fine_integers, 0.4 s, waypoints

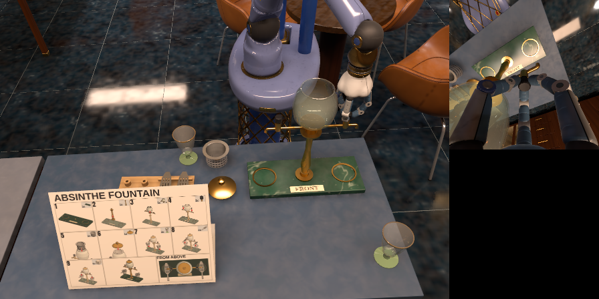R 398 282 295, 0 0 -100, 75 66 0, 15, tips 0 -15 146, 14 8 146, -13 8 146. Base. Camera 1267 114 1065, -66 -15 -74, -17 98 -5
39760,28185,29521,-12887,-28622,11,1533,0,-1526,14594,1418,831,14574,-1331,754,14629,0,0,0

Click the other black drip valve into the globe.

39684,28160,29089,-12882,-28620,8,41,0,786,13190,-1374,-869,12475,1681,-933,12326,0,11,0
